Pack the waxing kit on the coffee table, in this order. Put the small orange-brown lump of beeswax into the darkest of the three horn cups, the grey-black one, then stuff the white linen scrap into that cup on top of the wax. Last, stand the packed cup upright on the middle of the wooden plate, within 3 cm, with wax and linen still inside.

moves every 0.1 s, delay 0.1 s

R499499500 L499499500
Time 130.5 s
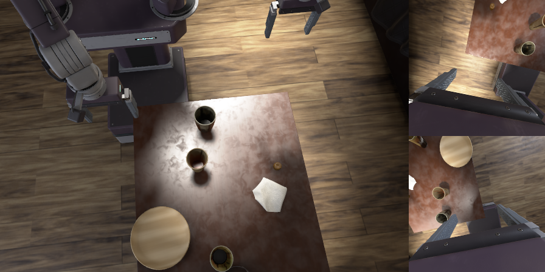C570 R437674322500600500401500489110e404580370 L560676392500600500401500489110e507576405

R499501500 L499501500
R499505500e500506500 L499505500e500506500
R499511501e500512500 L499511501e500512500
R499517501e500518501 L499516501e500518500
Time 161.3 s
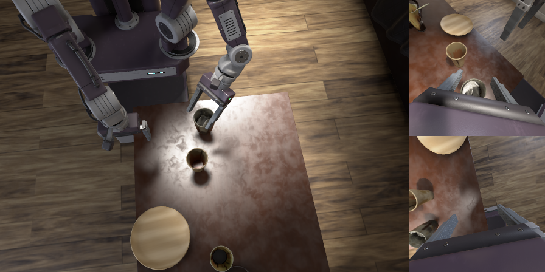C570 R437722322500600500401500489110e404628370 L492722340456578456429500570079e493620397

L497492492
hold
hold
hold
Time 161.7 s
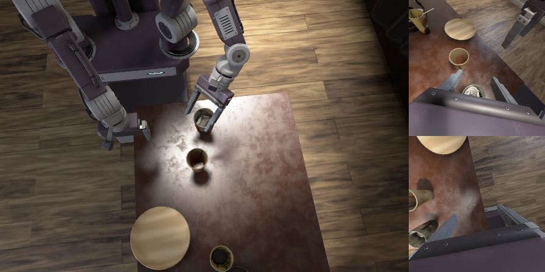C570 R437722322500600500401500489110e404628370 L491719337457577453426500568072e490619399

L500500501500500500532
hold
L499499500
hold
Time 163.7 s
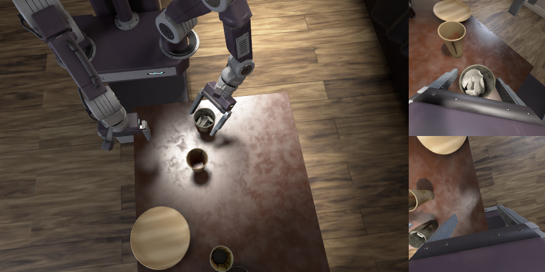C570 R437722322500600500401500489110e404628370 L495742344454578457432500573095e508629388

hold
hold
hold
L499491500
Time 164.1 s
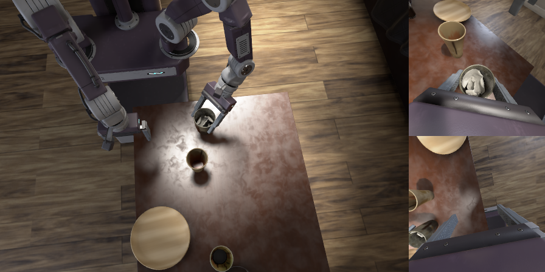C570 R437722322500600500401500489110e404628370 L495742344454578457432500573078e508629388

L499481500500500500490
L498468498
L497460495500498500500
L495458488500496500500
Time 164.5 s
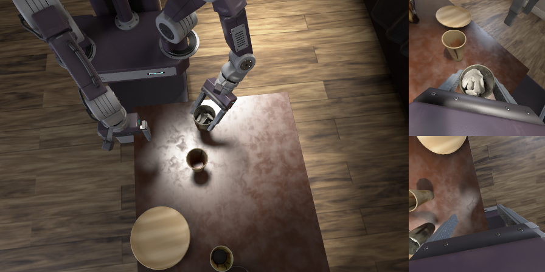C570 R437722322500600500401500489110e404628370 L495732343454578457432500573078e503625392

L494462482500494501500
L494472482499494501500
L495482485499495500500
L497491492
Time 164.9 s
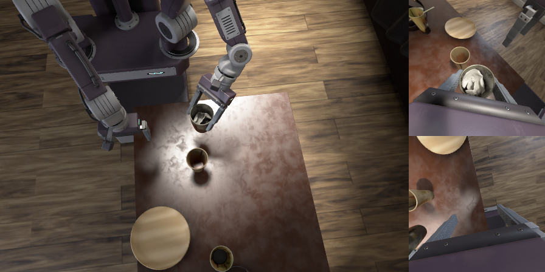C570 R437722322500600500401500489110e404628370 L493719337458578454426500567078e491619398

hold
hold
hold
L499489500
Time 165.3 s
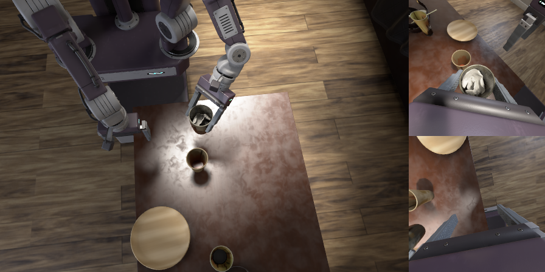C570 R437722322500600500401500489110e404628370 L492718335458578453425500566078e489619399

L499476499
L497463495500500500500
L494458488500499501500
L489463474499497501500
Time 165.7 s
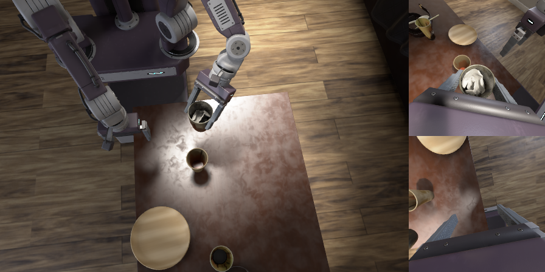C570 R437722322500600500401500489110e404628370 L492707334459578453425500566078e485617403

L485473461499496500500
L482489452499494500500
L481503448499493501500
L482511447499492501500
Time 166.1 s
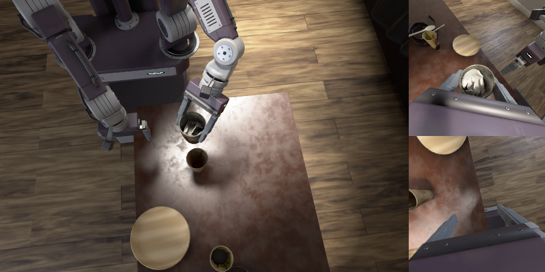C570 R437722322500600500401500489110e404628370 L486699317462578451421500561078e482617402

L483514447498491500500
L483514448498490500500
L483514449499489500500
L482513449499489500500
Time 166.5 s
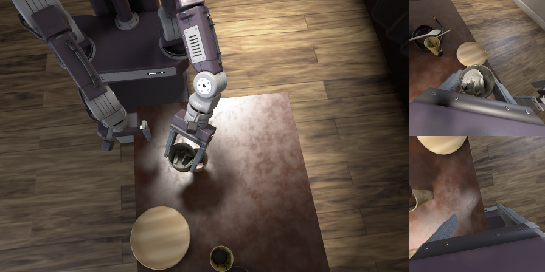C570 R437722322500600500401500489110e404628370 L478705295468578446413499550078e484621388

L482514449499488500500
L482514449498488500500
L482515449498488500500
L482515449499488500500
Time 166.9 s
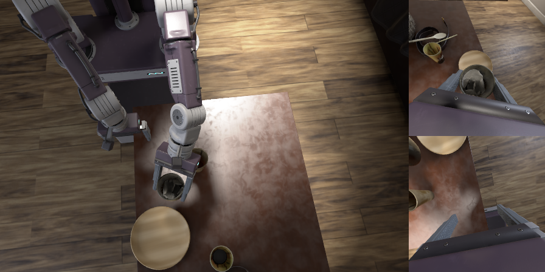C570 R437722322500600500401500489110e404628370 L471711274478578442406500535078e480629373

L482515448499487500500
L483518449498487500500
L484521452498488500500
L487526460499490500500
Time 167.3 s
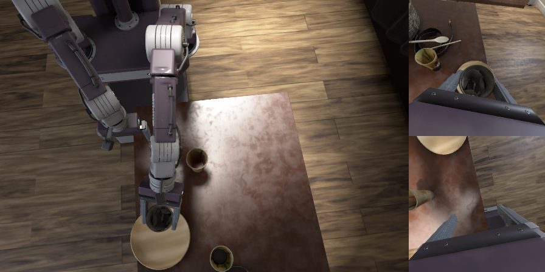C570 R437722322500600500401500489110e404628370 L464718252488578439402500518078e474644357

L491529469499492500500
L495526482498495500500
L497520492
L499511498
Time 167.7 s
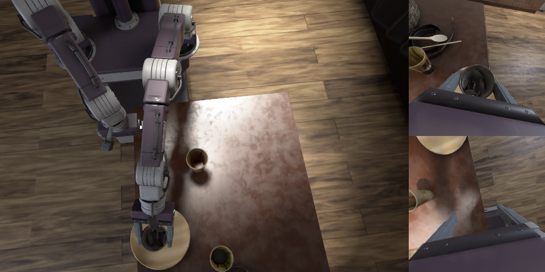C570 R437722322500600500401500489110e404628371 L460729241494578437400500508078e470662347

hold
hold
hold
hold
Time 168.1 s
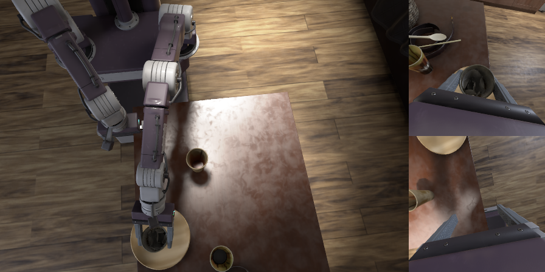C570 R437722322500600500401500489110e404628370 L460731241494577437400500508078e469664346

hold
hold
L501499502
hold
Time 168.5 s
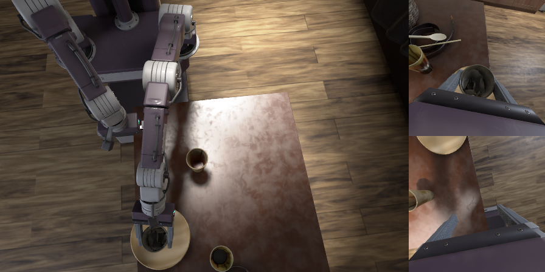C570 R437722322500600500401500489110e404628370 L460731241494577437400500508078e469664346

L500498501
hold
hold
L500508501
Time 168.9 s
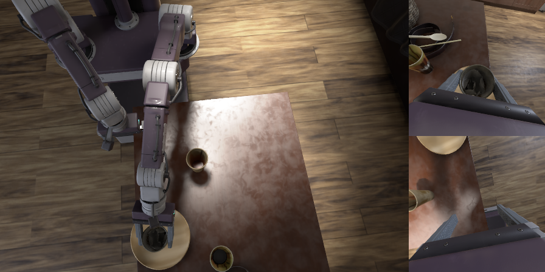C570 R437722322500600500401500489110e404628370 L461731241494577437400500508078e469664346

L500516501
L500518500
L500513500
L500509501
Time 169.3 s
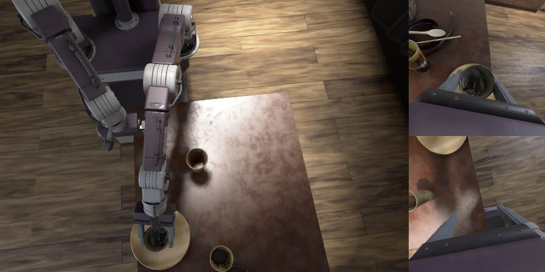C570 R437722322500600500401500489110e404628370 L461737241494578437400500508078e469667345

L500506501
L500503501
hold
hold
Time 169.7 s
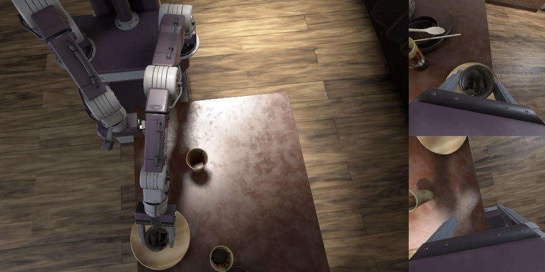C570 R437722322500600500401500489110e404628370 L461740241495577437400500508078e469668345

L500501501501499500522
hold
hold
L500499501
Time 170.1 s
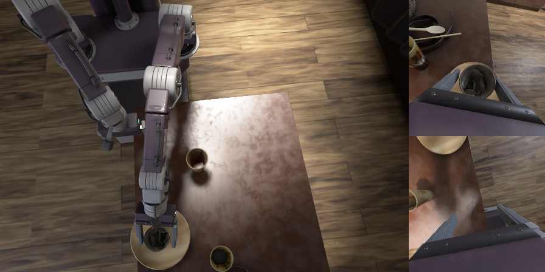C570 R437722322500600500401500489110e404628370 L461740241495578437400500508100e469669345

hold
hold
L500496503
L501490508
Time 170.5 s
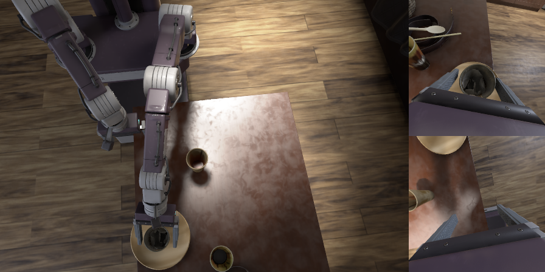C570 R437722322500600500401500489110e404628370 L461740241495578437400500508100e469668345

L501482515
L502474520
L502469524
L502466527
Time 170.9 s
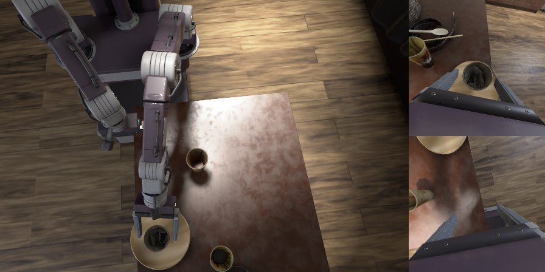C570 R437722322500600500401500489110e404628370 L461732247495577437400500508100e470658348

L502467528
L502470525
L502476519
L501483514
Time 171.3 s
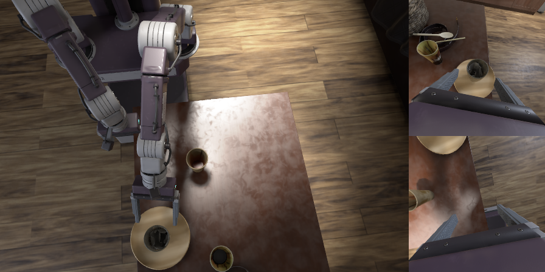C570 R437722322500600500401500489110e404628370 L462719258495577437400500508100e470642358

L501490509
L500495504
hold
hold
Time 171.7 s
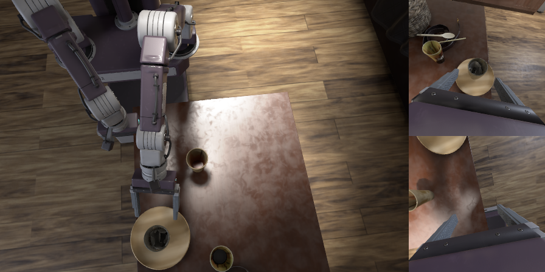C570 R437722322500600500401500489110e404628370 L463716261495578437400500508100e471638362

hold
hold
hold
hold
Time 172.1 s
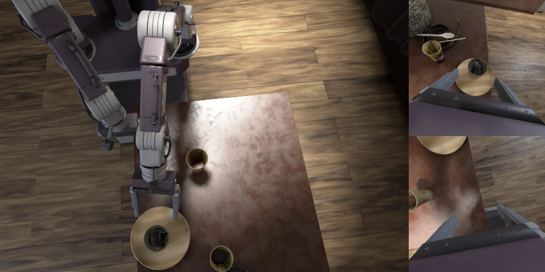C570 R437722322500600500401500489110e404628370 L463716261495578437400500508100e471638362

hold
hold
hold
hold
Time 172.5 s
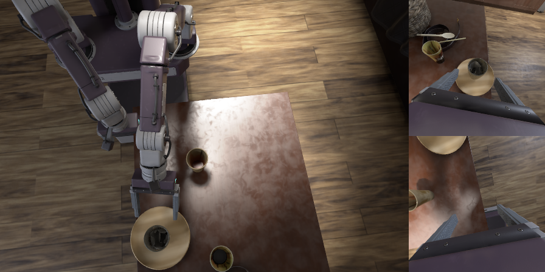C570 R437722322500600500401500489110e404628370 L463716261495578437400500508100e471638362

hold
hold
hold
hold
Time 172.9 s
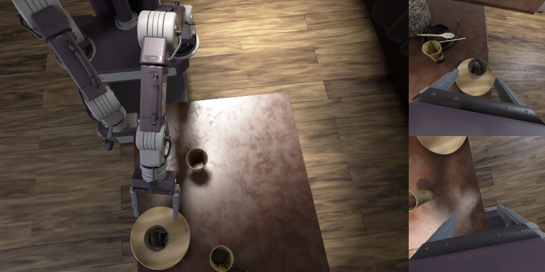C570 R437722322500600500401500489110e404628370 L463716261495578437400500508100e471638362

hold
hold
hold
hold
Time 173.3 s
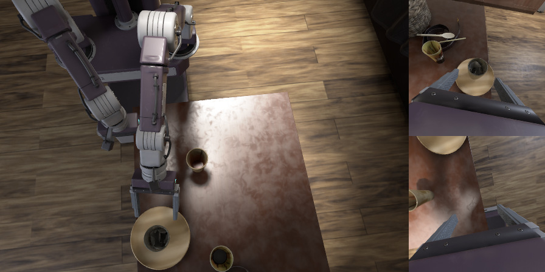C570 R437722322500600500401500489110e404628370 L463716261495578437400500508100e471638362

done
